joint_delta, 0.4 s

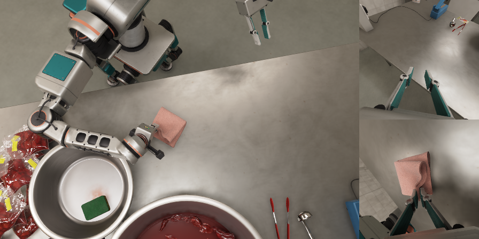R joints 132 81 -98 102 -91 112 -21, 515 -421 40, -8 51 -85, 12 -85 -52, 8. L joints 137 34 -85 110 -130 93 31, 686 95 191, 63 -22 -74, -33 -94 0, 36. Torso joints 127. Camera 748 -588 1219, -14 21 -97, 83 55 0

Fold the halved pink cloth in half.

R534459533496486565515501
